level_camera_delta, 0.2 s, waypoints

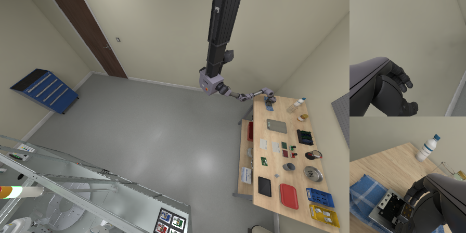R 1215 1459 1055, 0 100 0, 97 0 -23, 47, tips 15 16 124, 23 78 125, 5 79 125, -11 40 61, -27 39 55. L 645 1371 1764, 19 97 17, -72 26 -65, 29, tips 15 -25 124, 22 -69 125, 5 -69 125, -13 -69 122, -33 -70 109. Base. Camera 1594, -9 85 52, 99 11 0

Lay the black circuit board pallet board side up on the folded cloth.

R500500500500500500501t500499500i500500500m500501500r500500503l500499503 L500500500501501501499t500499500i500501500m500500500r500500500l500500500 B500500500
